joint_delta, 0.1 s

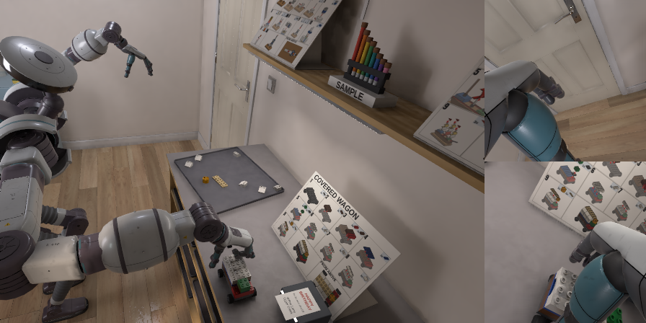R joints 137 98 -97 94 87 -56 5, 628 -744 78, 1 1 -100, 99 -13 0, 84, tips 21 -14 152, 21 127 154, 8 55 93. L joints 137 85 -64 117 83 -94 40, 599 481 330, 0 0 -100, -98 -18 0, 119, tips 21 14 152, 30 -130 154, 6 -130 154. Torso joints 274. Camera 269 -1279 866, 46 71 -53, 87 -47 11

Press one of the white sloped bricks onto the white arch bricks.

R501500508500500491500501t500499500i500502500m500501500
